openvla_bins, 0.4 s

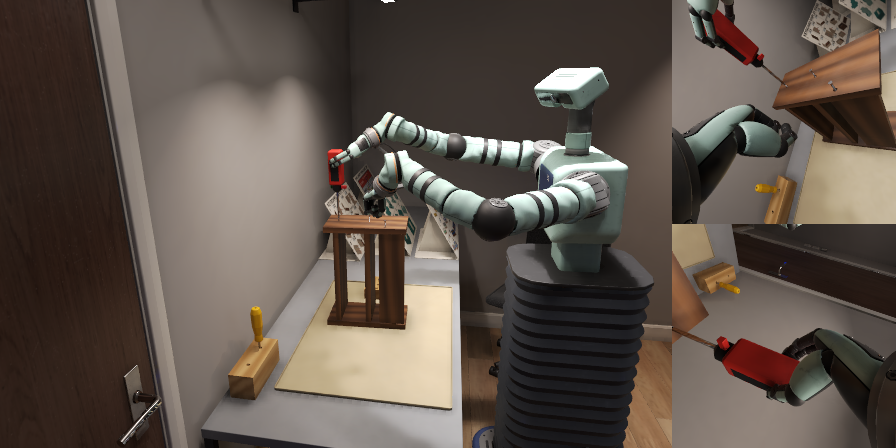R 4 -190 1509, -75 41 53, -44 29 -85, 36, tips 7 14 104, 16 61 105, 3 64 105. L 106 -6 1358, 0 94 34, 62 27 -74, 0, tips 29 -54 86, 17 -35 53, 5 -33 53. Base. Camera 821, -4 -95 -31

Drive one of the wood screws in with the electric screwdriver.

128 129 128 128 128 128 66 128 128 128 128 128 128 128 128 128 128 128 128 128 128 128 0 128 128 128 128 128 128 128 128 128 128 128 128
